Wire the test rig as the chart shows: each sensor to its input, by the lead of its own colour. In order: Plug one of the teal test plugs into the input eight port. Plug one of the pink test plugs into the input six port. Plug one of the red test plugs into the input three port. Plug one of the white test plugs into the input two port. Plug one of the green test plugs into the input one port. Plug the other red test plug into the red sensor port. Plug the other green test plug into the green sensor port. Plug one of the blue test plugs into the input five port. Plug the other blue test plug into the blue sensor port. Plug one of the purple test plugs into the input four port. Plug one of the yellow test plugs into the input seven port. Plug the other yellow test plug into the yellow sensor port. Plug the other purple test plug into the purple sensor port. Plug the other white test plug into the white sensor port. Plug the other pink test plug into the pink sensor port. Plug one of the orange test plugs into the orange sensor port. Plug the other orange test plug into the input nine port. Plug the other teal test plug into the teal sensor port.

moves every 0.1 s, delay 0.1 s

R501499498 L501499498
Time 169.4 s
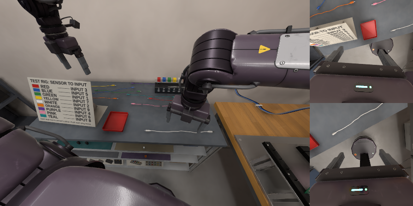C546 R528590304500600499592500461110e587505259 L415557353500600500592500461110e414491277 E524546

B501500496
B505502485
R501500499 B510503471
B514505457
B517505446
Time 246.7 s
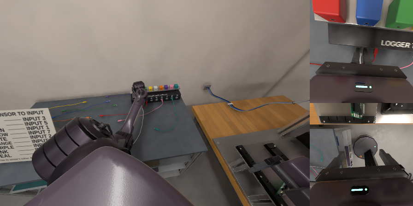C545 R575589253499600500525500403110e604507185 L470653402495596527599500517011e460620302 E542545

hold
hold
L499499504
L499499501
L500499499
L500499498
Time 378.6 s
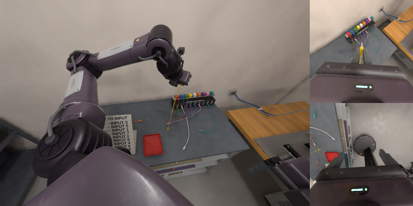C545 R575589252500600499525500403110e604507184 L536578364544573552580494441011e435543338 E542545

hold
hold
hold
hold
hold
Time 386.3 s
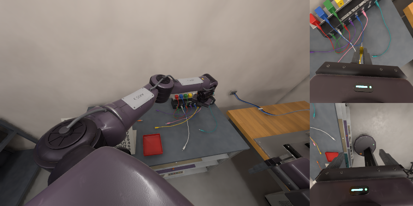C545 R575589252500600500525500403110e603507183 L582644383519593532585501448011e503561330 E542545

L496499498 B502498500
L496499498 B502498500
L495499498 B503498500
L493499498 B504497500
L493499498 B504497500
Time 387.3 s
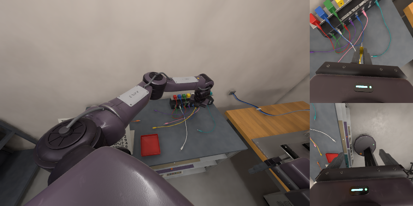C545 R575589252500600500525500403110e604507183 L577644383519593532585501448011e497561334 E542545

L490500499 B506494500
L490499498 B507494500
L489499497 B507495500
L489499497 B507494500
L488499498 B508493500
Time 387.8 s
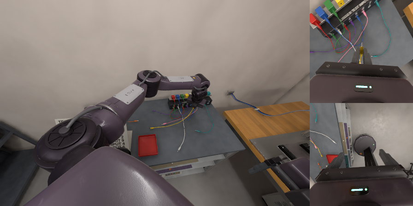C545 R575589252499600500525500403110e604507183 L572644382519593532585501448011e490560338 E542545

L488499497 B508493500
L489499497 B508493500
L488499497 B509493500
L487499497 B510493500
L486500497 B510492499
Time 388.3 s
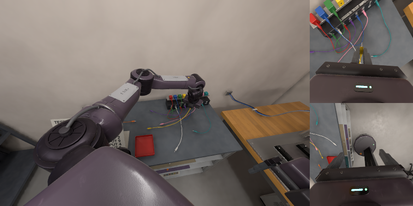C545 R575589252500600500525500403110e604507184 L566644381519593532585501448011e483560340 E542545

L486500498 B510492499
L486499497 B510492500
L486499496e489497503 B510491500
L485499497e488497503 B510491500
L485498497e489498502 B511491500
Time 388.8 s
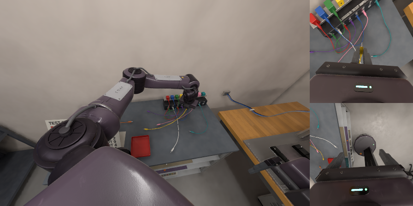C545 R575589252500600499525500403110e604507183 L560645380519593532585501448011e476559341 E542545

L484499497 B512491500
L484500497 B512490500
L485501497 B511490500
L485499496 B512490500
L483498495 B512490500
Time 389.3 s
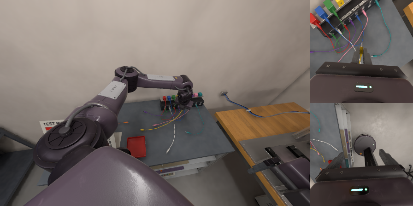C545 R575590252499600499525500403110e604507183 L551645378519593532585501448011e468559343 E542545

L483499497 B512490500
L483499497 B512490500
L483499496 B513490499
L483499497 B513489499
L483499497 B513489500
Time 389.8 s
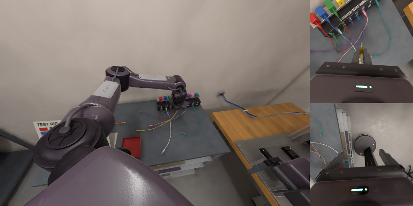C545 R575589252500600500525500403110e604507184 L543645377519593532585501448011e459559343 E542545

L483499496 B513489500
L483499496 B513489500
L482499496 B513489500
L482500496 B514489500
L482500496 B514489500
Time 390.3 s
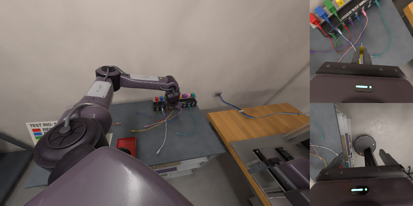C545 R575589252500600499525500403110e604507184 L533645376519593532585501448011e449559342 E542545

L483500496 B513489500
L483499496 B513489500
L482498496 B514489500
L482498496 B514489500
L483499497 B513489499
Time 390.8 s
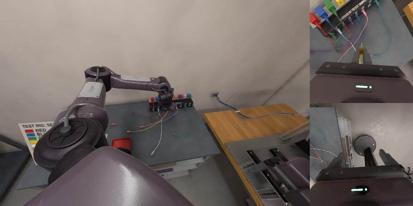C545 R575589252500600500525500403110e605507184 L523645374519593532585500448011e439558340 E542545

L483500497 B513489499
L482499496 B513489500
L482499495 B513489500
L483499496 B513489500
L484499496 B513489500
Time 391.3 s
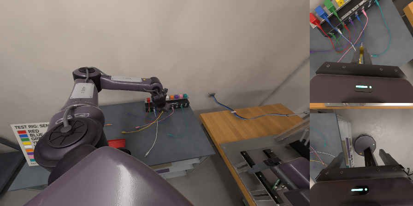C545 R575589252500600499525500403110e604507184 L514645372519593532585501448011e431558337 E542545

L483499496 B513489500
L483499496 B513490500
L483499496 B513490500
L484500497 B513490500
L484499497 B513490500
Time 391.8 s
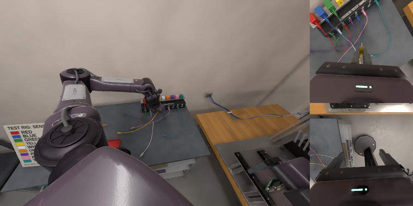C545 R575589252500600499525500403110e604507184 L505645371519593532585501448011e422557333 E542545

L484499496 B512490500
L484499496 B512490500
L485499495 B512490500
L485499496 B512490499
L486499497 B511490499
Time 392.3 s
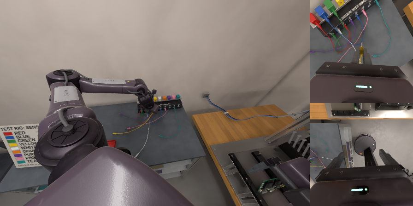C545 R575589252500600499525500403110e604507184 L496645370519593532585501448011e415555328 E542545

L486499497 B511491500
L486499496 B511491500
L486499496 B511491500
L487499497 B510492500
L487499497 B510492500
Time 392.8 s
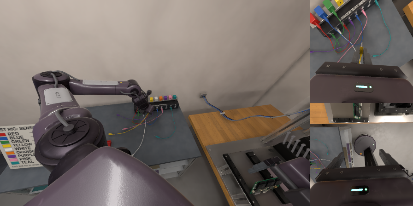C545 R575589252500600499525500403110e605507184 L489645368519593532585501448011e409554322 E542545

L487499496 B510492500
L488499496e492502491 B509492500
L489499497 B509493500
L489499497 B509493500
L489499497 B508493500
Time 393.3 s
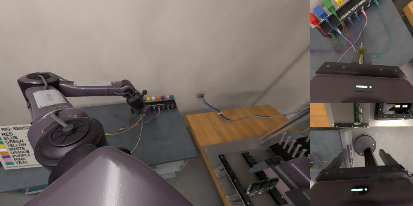C545 R575588252500600500525500403110e605506184 L481644367519593532585501448011e404552316 E542545

L490500497 B507493500
L490499497 B507494500
L490498497 B508494500
L491499497 B507494500
L492499498 B506495500
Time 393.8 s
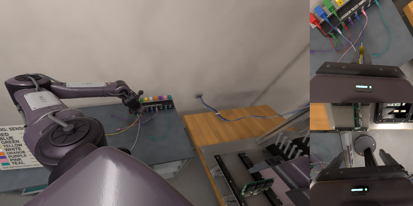C545 R575588252500600500525500403110e604507184 L476644367519593532585500448011e401552313 E542545

L492499497 B506495500
L492499497 B506495500
L494499497 B505496500
L494499498e497501496 B505496499
L494499498e497503496 B505496499
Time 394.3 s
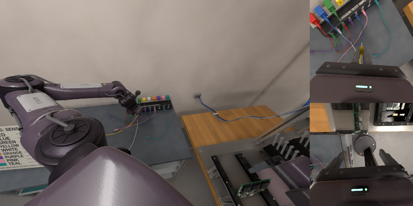C545 R575588252500600499525500403110e604507184 L472644366519593532585501448011e398551309 E542545

L496499498 B504497500
L496499498 B503498500
L495499498 B503498500
L496499498 B503498500
L498499498 B502498500
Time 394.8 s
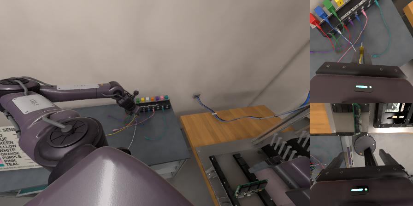C545 R575588252500600499525500403110e605506184 L469644366519593532585500448011e397551307 E542545

L498499498 B502498500
hold
hold
hold
hold
